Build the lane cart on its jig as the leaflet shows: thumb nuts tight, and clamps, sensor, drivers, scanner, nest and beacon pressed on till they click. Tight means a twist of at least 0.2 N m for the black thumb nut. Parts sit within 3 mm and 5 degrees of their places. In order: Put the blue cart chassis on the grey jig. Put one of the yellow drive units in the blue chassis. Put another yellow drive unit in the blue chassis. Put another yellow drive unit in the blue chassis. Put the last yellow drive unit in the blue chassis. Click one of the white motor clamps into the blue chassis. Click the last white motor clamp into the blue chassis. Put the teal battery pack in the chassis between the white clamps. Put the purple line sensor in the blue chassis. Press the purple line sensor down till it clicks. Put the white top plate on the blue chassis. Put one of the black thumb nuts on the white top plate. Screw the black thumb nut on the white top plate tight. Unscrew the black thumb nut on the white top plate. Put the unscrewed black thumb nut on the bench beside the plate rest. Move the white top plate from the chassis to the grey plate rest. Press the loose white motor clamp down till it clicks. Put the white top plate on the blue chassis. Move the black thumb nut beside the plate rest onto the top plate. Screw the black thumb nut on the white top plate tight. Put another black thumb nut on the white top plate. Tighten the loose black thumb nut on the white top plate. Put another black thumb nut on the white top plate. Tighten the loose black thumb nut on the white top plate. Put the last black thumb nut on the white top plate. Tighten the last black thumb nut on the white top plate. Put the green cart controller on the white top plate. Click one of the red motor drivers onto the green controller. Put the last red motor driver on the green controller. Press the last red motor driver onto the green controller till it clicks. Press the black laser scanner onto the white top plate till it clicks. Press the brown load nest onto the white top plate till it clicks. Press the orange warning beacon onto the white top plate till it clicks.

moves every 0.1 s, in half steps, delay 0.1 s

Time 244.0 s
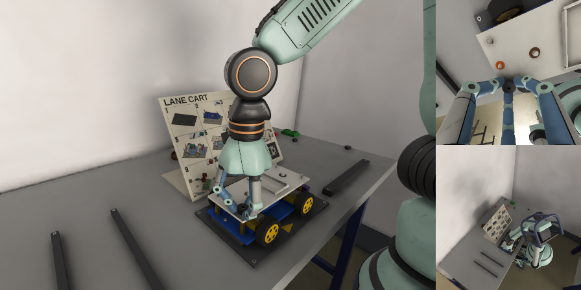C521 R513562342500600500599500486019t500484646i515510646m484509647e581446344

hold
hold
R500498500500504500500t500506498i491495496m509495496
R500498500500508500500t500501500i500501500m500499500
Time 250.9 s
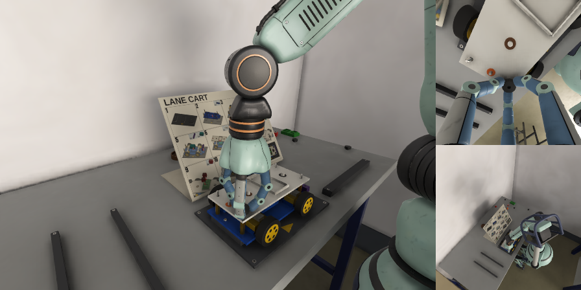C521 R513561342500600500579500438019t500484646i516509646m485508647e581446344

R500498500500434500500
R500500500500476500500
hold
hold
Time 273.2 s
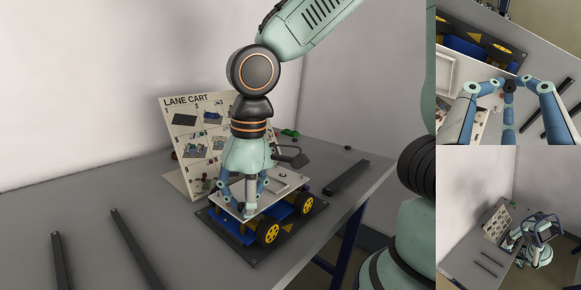C521 R513561342499600500432500427018t500484646i516509646m485509646e583445344

R498500500500382498500
R498500500500384500500
R500500500500384500500
R500500500500384500500
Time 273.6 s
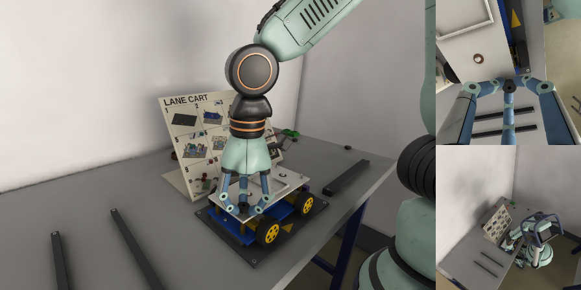C521 R513561342500600500503500400018t500484646i516509646m485509646e582446344

R498500500500384500500
R498500500500384500500
R498500500500382500500
R500500500500392500500
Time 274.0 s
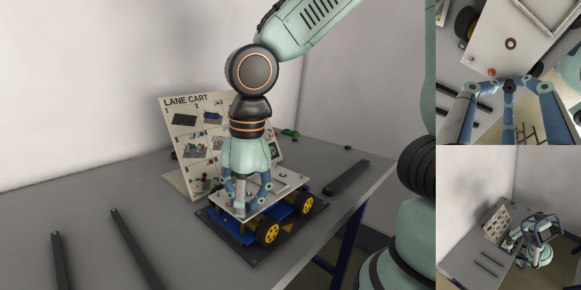C521 R513561342500600500579500439018t500484646i516509646m485509646e582446344

R500500500500434500500
R500500500500476500500
hold
hold
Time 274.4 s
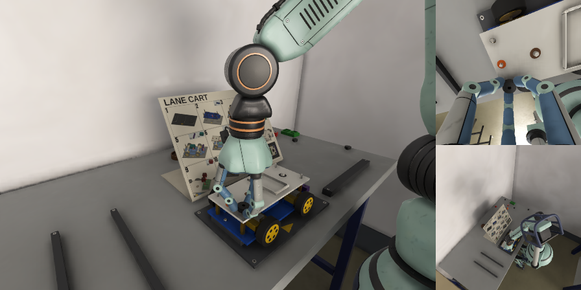C521 R513561342500600500599500487018t500484646i516509646m485509646e582446344

R500498500
R500496500
R500492500
R500490500
R500488500
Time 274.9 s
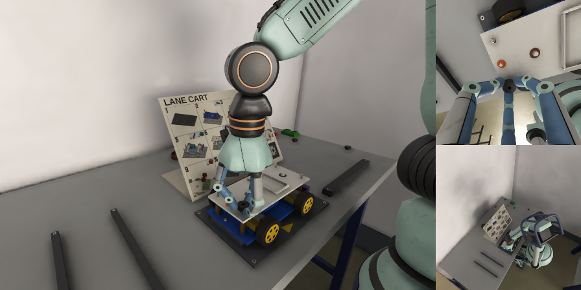C521 R513560342500600500599500486018t500484646i516509646m485509646e582445344

R500488500
R500490500
R500494500
hold
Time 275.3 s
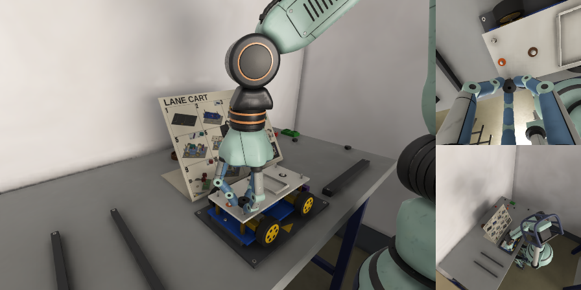C521 R513557342500600500599500486018t500484646i516509646m485509646e584445344

hold
R498482500500518500500
R494464499500540500500
R489460494500562500500
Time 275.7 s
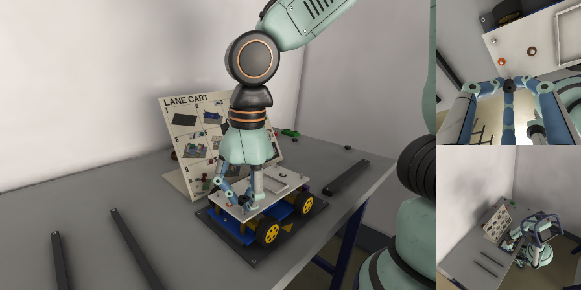C521 R513556342500600500598500481018t500484646i516509646m485509646e585445344

R482470490500578500500
R476490489500578498500
R474510489500568498500
R474520489500556500500
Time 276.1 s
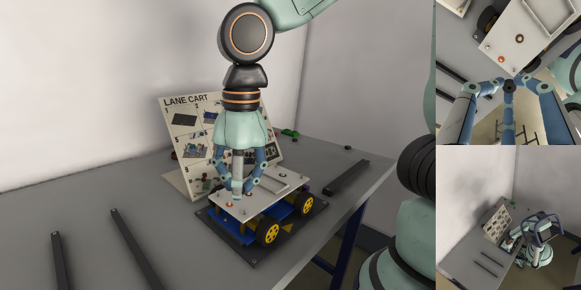C521 R508550339500600500571500430018t500484646i516509646m485509646e583445344

R476524489500550502500t500512494i483491491
R470532486500562502500
R461542482500578500500
R457544481500584500500
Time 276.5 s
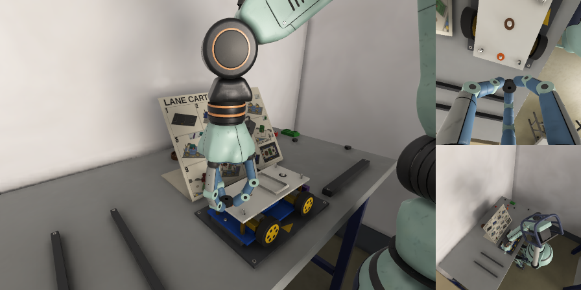C521 R503555337500600500540500408018t500484646i516509646m485509646e576447343

R461542482500580502500
R472532486500562502500
R478528489500550500500
R474532489500556500500
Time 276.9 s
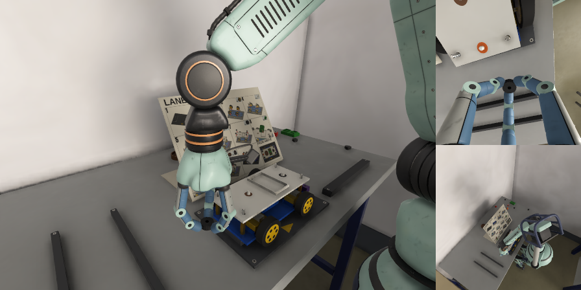C521 R495564333500600500484500401018t500484646i516509646m485509646e564450342

R470542486500568502500
R476548487500568502500
R483548493500558500500
R493536496500540500500
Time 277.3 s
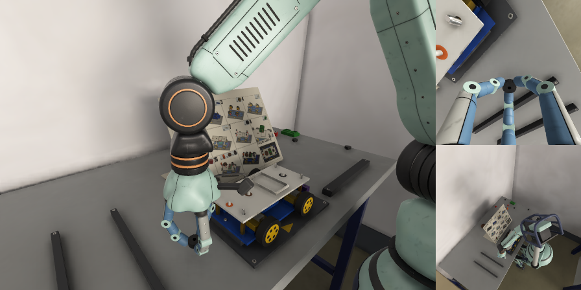C521 R489572331500600500442500419018t500484646i516509646m485509646e555454341

R498522500500522502500
R502510500500510502500
R502504500
hold
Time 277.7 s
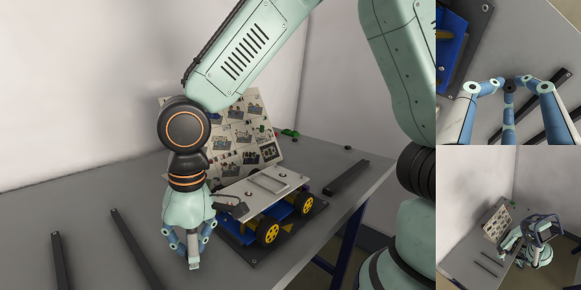C521 R488578330500600500426500433018t500484646i516509646m485509646e551456341

hold
R500502500
R500506500
R500510500
R500512500
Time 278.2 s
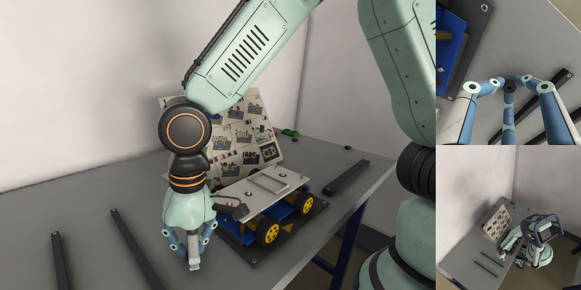C521 R488579330500600500426500433018t500484646i516509646m485509646e550457341

R500512500
R500510500
R500500500
hold
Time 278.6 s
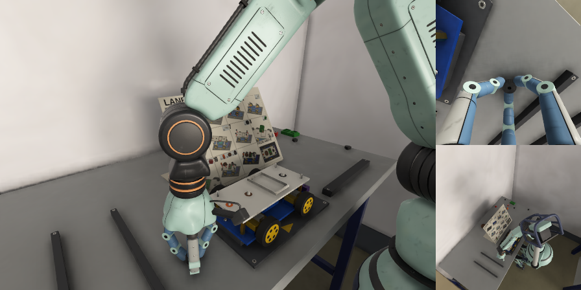C521 R488581330500600500426500433018t500484646i516509646m485509646e549457341

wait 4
Rt501511495i483492492m516492492
Rt500505498i492496497m508496497
R500500500t500499500i501500500m499500500
Rt500498500i502501500m498501500
Rt500496500i503502500m497502500
Rt500492500i506504500m494504500
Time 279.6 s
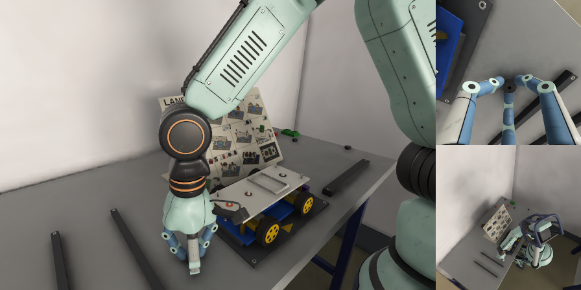C521 R488581330500600500426500433023t500482647i518510647m483510647e549457341

Rt500492500m494503500
Rt500495500i504502500
hold
hold
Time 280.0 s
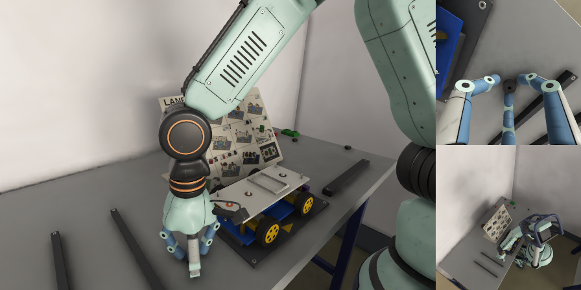C521 R488581330500600500426500433036t500474647i523513647m478513647e549457341

R500498500
R500496500
R500494500i499500500m501500500
R500484500
R500470500
